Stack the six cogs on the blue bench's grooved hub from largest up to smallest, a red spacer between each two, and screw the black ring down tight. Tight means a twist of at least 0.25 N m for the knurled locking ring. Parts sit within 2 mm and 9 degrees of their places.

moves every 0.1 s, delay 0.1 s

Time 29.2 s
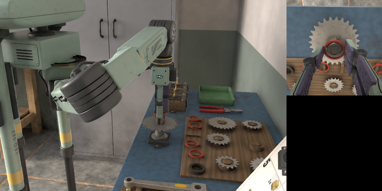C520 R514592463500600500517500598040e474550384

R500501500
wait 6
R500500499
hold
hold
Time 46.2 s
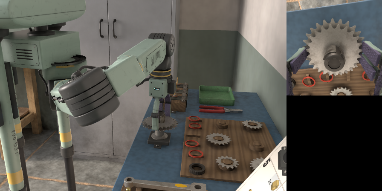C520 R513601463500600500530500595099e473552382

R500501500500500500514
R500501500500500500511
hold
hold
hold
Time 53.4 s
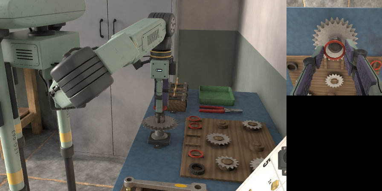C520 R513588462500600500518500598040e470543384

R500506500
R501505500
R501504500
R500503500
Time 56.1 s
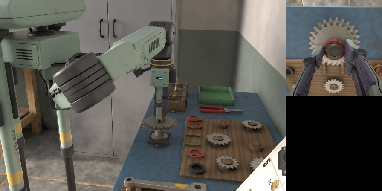C520 R514593463500600500518500598040e471545384

R500505500
R500506500
R500506500
R500505500
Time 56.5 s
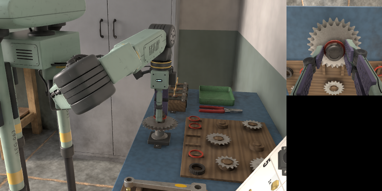C520 R513595463500600500518500598040e471546384

R500505500
R500505500
R500503500
R500502500
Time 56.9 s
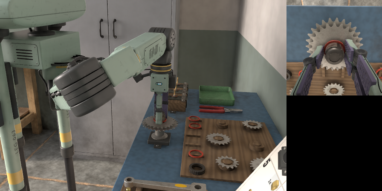C520 R513598463500600500518500598040e472547383

hold
hold
R500502500500500500515
R500502500500500500512
hold
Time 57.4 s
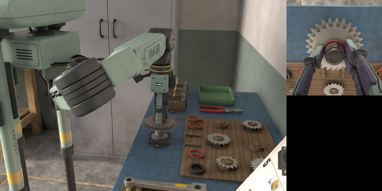C520 R513598463500600500518500598044e471547383

hold
hold
hold
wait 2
R500496500
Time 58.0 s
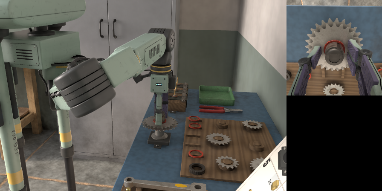C520 R513598463500600500518500598052e471547383

R500490500
R500484500
R500481500500500500540e497489503
R502477498500500500540
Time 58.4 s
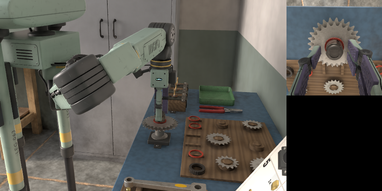C520 R513591463501600500518500598053e471544384

R505476496500500501540
R513483491500500501540
R521491485500501500534
R526497481500503500500
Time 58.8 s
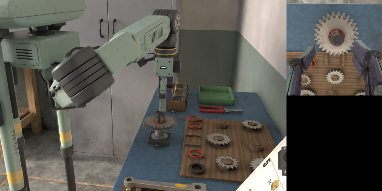C520 R519584459500600500518500598082e471543385

R529499480500507500500
R532501479499510500500
R533503478499512499500e503497503
R535504477499513499500
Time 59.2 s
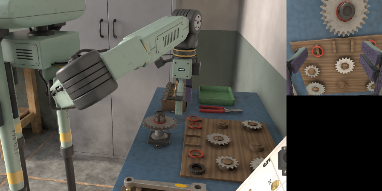C520 R533584449499600500532500595099e473544385

R536504476500513499500
R536505475500513499500
R534505475499513499500
R535505475499514499500
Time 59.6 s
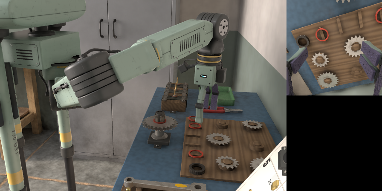C520 R548586438499600500550500587099e477544387

R534505477499514499500
R534504477500514499500
R535503476500513499500
R534504476499512499500
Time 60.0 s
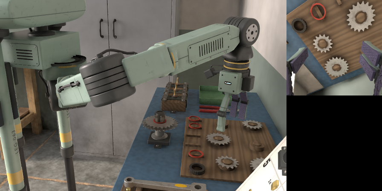C520 R562587429499600501565500576099e482545389

R534505476499513499500
R531506479500512499500
R528508481499511499500
R523515484499511499500
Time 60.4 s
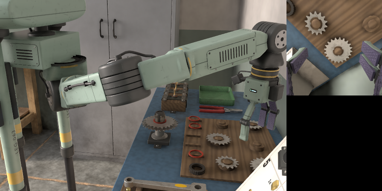C520 R576590419499600501578500562099e490547394

R518521487499510499500
R513525492500507499500
R508526497500504499500
R503524499
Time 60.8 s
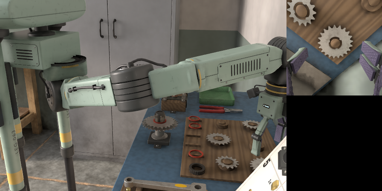C520 R583599414500600501585500552099e495551396

R501520500
R500515500
R500513500
R500509500
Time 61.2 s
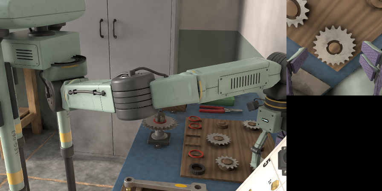C520 R583607414500600500586500551099e496556394

R501505500
R501503500
R500503500
hold
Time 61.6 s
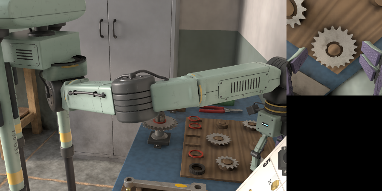C520 R584610414500600500586500551099e496557394

R500500500
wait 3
R499501501
R500503501
R500503501
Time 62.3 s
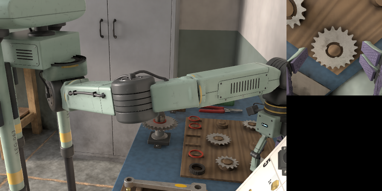C520 R583610414500600500586500551099e496557394

R500502501
R500502500
hold
hold
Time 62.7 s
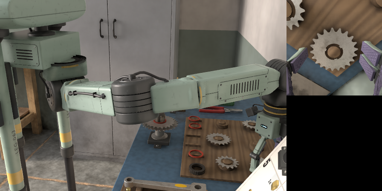C520 R583611415500600500586500551099e496558394

hold
R500499500500500500477
hold
R500500500
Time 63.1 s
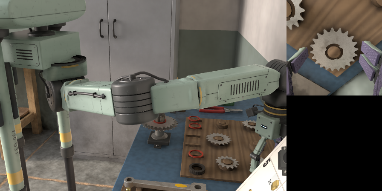C520 R583611415500600500586500551093e496558394

hold
hold
hold
hold
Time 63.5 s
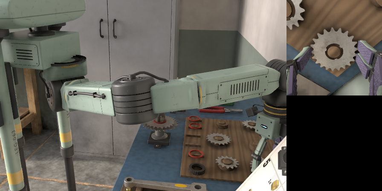C520 R583611415500600500586500551086e496558394

hold
hold
hold
R500496500
R500491500
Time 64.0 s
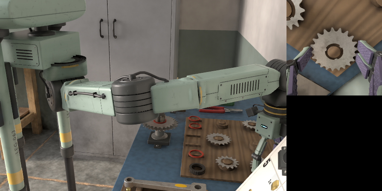C520 R583611415500600500586500551086e496557394

R500486500
R500483500
R501479500500498500500
R501477500500496500500
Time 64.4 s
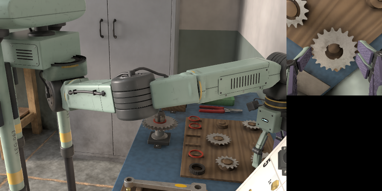C520 R583605414500600500586500552086e496554395

R498475501500493500500
R494473504499490500500
R488475508499489500500
R482479512500489501500
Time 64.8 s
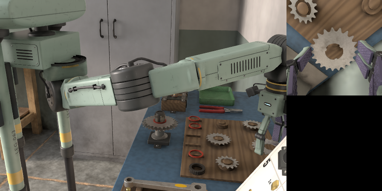C520 R582593416501600500578500562086e494549396

R477485515500488501500
R473491518500487501500
R471494520501487501500e481493490
R470495521501486501500
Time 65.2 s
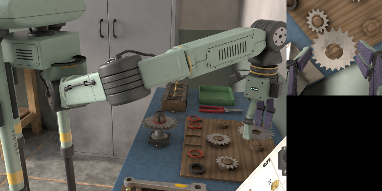C520 R571588423500600499565500576086e487545392

R469496521501486500500
R468498521500485501500
R469497520500485501500
R469497521501486501500
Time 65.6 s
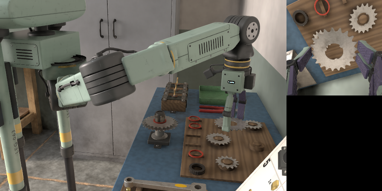C520 R557586432501600499547500589086e480544388

R469498521501486501500
R470499521500486501500
R469498523500486501500
R470497522501486501500
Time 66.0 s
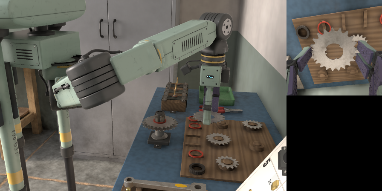C520 R544585442501600499526501596086e475545386

R470497522501486501500
R471498521501487501500
R472499519500487501500
R473499518500488500500e496499499
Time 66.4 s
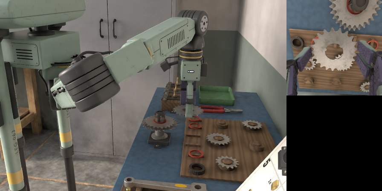C520 R532584450500600500508500600086e473545385

R474499518501489500500e497499499
R477499517501490501500
R479501516500493501500
R481502514500497501500
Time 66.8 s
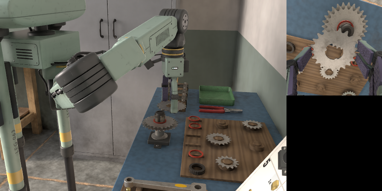C520 R519584458501600500489500599086e473545384

R485506510
R490510507
R494511504
R497509502
